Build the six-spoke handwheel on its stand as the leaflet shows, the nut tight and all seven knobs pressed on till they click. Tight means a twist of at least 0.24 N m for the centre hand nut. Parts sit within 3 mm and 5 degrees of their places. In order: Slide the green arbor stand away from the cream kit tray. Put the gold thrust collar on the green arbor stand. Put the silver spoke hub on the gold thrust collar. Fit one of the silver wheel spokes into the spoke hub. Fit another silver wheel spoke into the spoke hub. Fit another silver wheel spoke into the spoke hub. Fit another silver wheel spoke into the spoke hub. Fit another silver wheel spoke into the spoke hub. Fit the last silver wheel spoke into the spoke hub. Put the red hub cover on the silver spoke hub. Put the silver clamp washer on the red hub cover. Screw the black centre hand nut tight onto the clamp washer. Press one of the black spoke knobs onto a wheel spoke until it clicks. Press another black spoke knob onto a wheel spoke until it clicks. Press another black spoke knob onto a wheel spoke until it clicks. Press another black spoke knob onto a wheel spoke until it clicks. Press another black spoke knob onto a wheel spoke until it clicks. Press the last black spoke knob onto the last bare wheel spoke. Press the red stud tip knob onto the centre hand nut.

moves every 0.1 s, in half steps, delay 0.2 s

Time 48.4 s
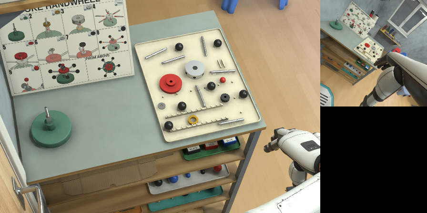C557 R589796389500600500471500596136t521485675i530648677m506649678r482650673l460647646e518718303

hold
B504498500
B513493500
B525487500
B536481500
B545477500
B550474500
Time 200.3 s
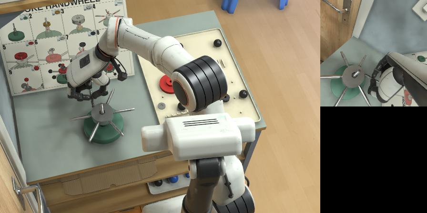C557 R457840476511599500402511486000t525552654i526577657m509563592r486560581l469559574e529724408

R509498495
R509498499
R510498501
R509498499500498500500
R502496496499484503500
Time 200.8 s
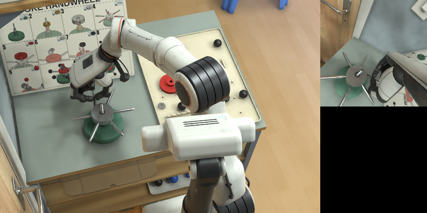C557 R459840475511599499401511487000t525552654i526577657m509563592r486560581l469559574e530723407

R497496495499470505500
R494498494497466506500
R493500492497464506500
R492500491497464506500
R491498489494464506500
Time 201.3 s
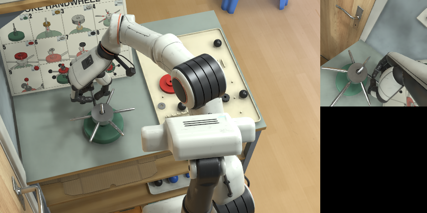C557 R458840475507600500406507466000t525552654i526577657m509563592r486560581l469559574e529726411

R494498490494464506500t500503499i501496497
R496498489496466505500
R502498487497480502500
R507500489
R512498488
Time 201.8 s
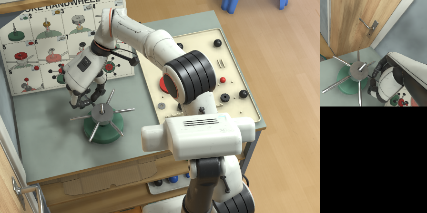C557 R456840472502600499423501437000t525552655i527577656m509563592r486560581l469559574e524731417

R512498488
R512498488
R510498489
R507498491
hold
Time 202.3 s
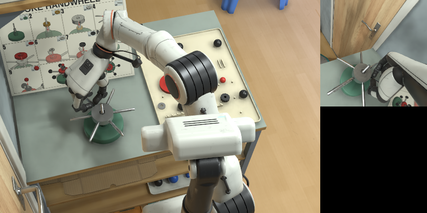C557 R458840469502600498423500436000t524551655i527577656m509563592r486560581l469559574e525730416

R503498498
hold
hold
hold
R503498498
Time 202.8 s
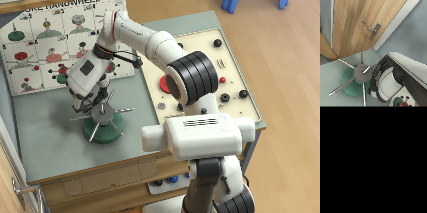C557 R458840468502600498423500436000t524552655i527576656m509563592r486560581l469559574e526729415

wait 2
Rt500502499i500499500
Rt501500500i500499500
Rt500499500i500501500
Rt500498500i500502500
Rt500497500i500503500
Rt500497500i500504500m500500501r500500501l500500501
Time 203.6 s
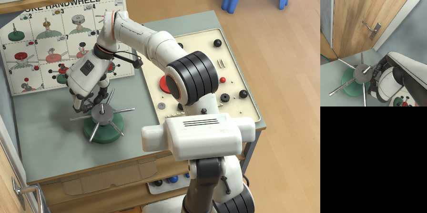C557 R458840468502600497423500436000t524551655i527577656m509563592r486560581l469559574e526729415

Rt500495500i499508500m500499506r500499502l501497504
R503496498t500497500i498507500m500500508r501496505l501497505
Rm500500509r501495506l500499503
Ri499502500m500500503r500499508l501500502
Rm500500503l501500502
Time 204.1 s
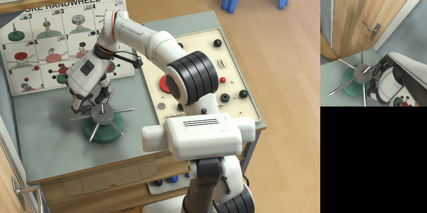C557 R458840468502600497423500436007t524546655i526586656m509562597r486558584l469556577e526729415

Rm500500503r499502504l501500502
Rr500500502l500500502
Rm500500503l500500502
Rr500500501l500500503
R502496499
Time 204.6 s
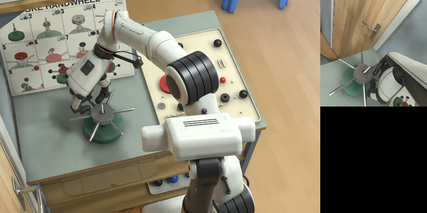C557 R459840468502600498423500436008t524545655i525588656m509562604r486557593l470556581e526729415

R503492501l501500502
R501486502
R498480504
R496478505
R498482504
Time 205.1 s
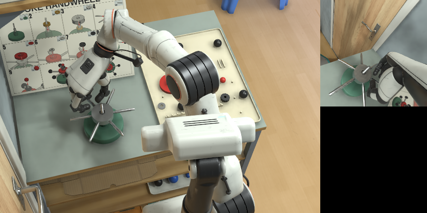C557 R458838469502600498423500436008t524545655i525588656m509562605r486557594l470556584e526729415

hold
hold
hold
R533486513501504502500t500494500i499505500
R567476530503508501500t500489501i499510500
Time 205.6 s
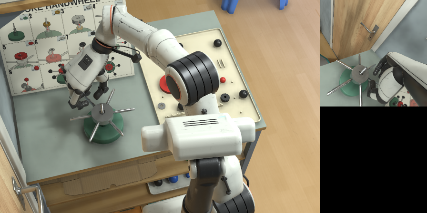C557 R457835470502600498423500436008t524545655i525588656m509562605r486557594l470556584e526729415

R595482544501512502500i499509500
R608500550500514500500t499495500
R613510554502514499500
R613514554502512499500
R611516551502512499500
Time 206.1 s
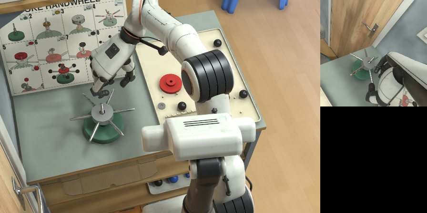C557 R479833481501600499417500444024t524535655i524598657m509562606r486557594l470556584e534727415

R612518552502512499500
R605520552502512499500
R597524550501512497500
R584528544501510497500
R568528537501508497500
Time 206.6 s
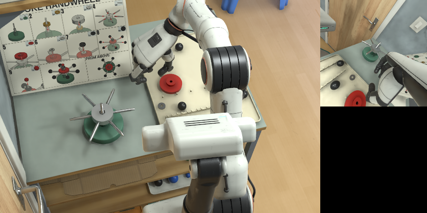C557 R508838496499600500411499454024t523535655i524598657m509562606r486557594l470556584e545729422

R545528522
R525528511
R511528503502500499500
R504524500
R503514498
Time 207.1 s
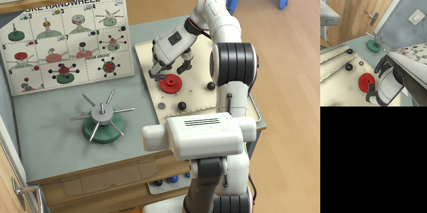C557 R521846503500600499409499459024t523535655i524598657m509562606r486557594l470556584e550735430

hold
hold
R499498498
hold
hold
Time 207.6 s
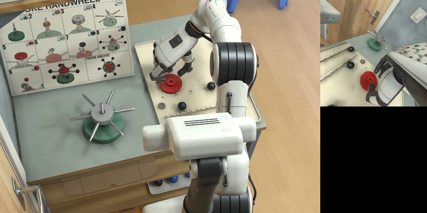C557 R522849503500600500409500459024t523535655i524598657m509562606r486557594l470556584e551736431

R499498498
hold
R499498498
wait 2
R501488497
R501480497
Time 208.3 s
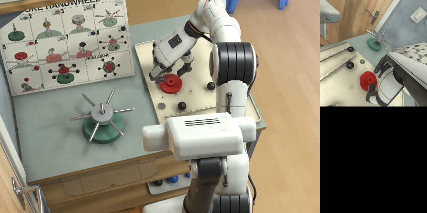C557 R522849503500600500409500459024t523535655i524598657m509562606r486557594l470556584e551736431

R501494497
R499514498
R499516498
hold
hold
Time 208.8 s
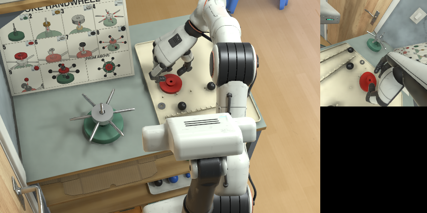C557 R521849503500600500409500459024t523535655i524598657m509562606r486557594l470556584e551736431

hold
R502516499
R501532497
R499530498
R499516498
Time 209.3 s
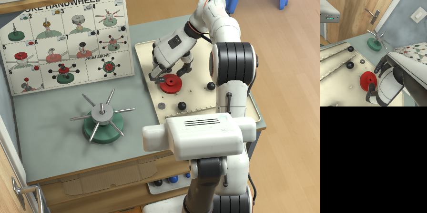C557 R521851503500600500409500459024t523535655i524598657m509562606r486557594l470556584e551736431

R501506497
R501500497
hold
hold
Rt501509499i500495500
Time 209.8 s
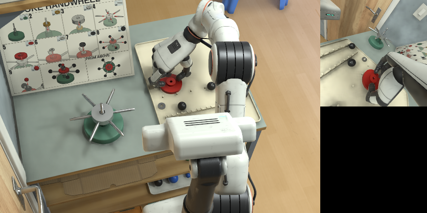C557 R521856503500600500409500459024t523535655i524598656m509562606r486557594l470556584e550738433

hold
Rt501506500i501495500
Rt500496500i501495500
hold
Rt500497500i499500500
Rt500502499i500499499m500500499r500500499l500500499
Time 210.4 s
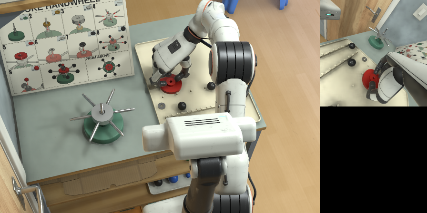C557 R521856503500600500409500459014t524541655i525592656m509562606r486557594l470556584e550738433

Rt500505499i500497499m500499495r500500496l500500496
Rt501506498i501495498l501500496
Rm500500495r500500496l501501496
Rt501505499i501495499m500500495r500500496l501501497
Rr500500496l501501497
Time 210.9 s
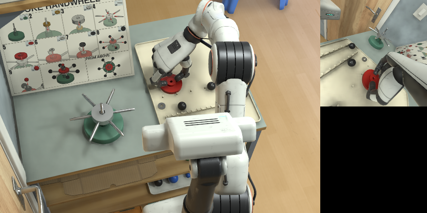C557 R521856503500600500409500459013t524541654i525589656m509561601r486557590l470556581e550738433

Ri501494498m500500496r500501496l500501497
Rt500505499m500500496r500501496l500501497
Rt500506499i501494498m500500496r500501496l500501497
Rm500500496r499501496l500501497
R502496499
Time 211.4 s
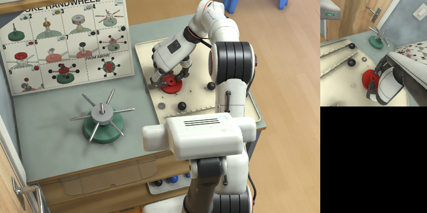C557 R521855503500600500409500459012t524542654i525589656m509561594r486558584l470558575e550738433

R499488498m500502498r499502498
R499474498
R501462497
R502464496
R501482497t501507498i501494498r500502499
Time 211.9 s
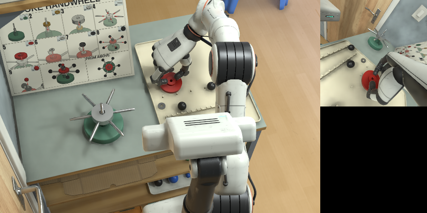C557 R521852503500600500409500459012t524543655i525588656m509563590r486559580l469559573e550737432

R501496497
hold
hold
R473470478500498500500
R445442458500494500500
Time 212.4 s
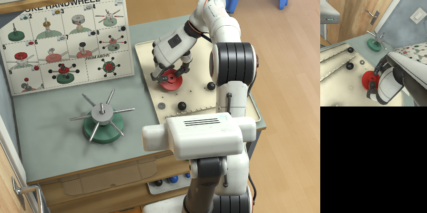C557 R521848503500600500409500459011t524543655i525588657m509563590r486561580l469559573e550735430

R424428442502492499500
R418434435499492498500
R413434431497490499500
R415436430498488501500
R412438429498488501500
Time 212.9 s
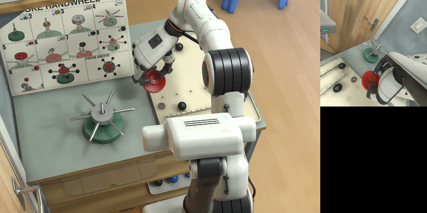C557 R504834490501600500412501453011t524543655i525588657m509563590r486561580l469559573e545727418

R410440430498488501500
R410446430499486503500
R413454431499486503500
R421466437498486504500
R432478447497486502500
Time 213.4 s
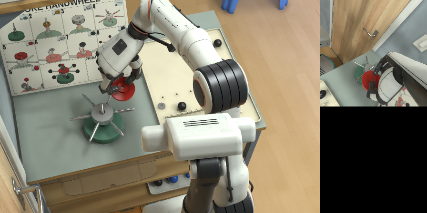C557 R479818471501600501418502443011t524543655i525588657m509563590r486561580l469559573e539720403

R456498465
R480516482
R495524491
R500522496
R503514498
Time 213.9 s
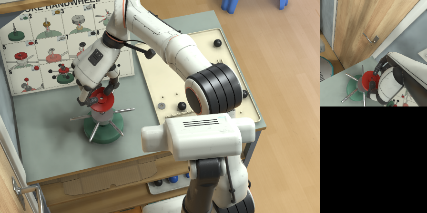C557 R466817460502600500422501437011t524543655i525588657m509563590r486561580l469559573e536719400

hold
hold
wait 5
R501500497
R497508495
R498524497
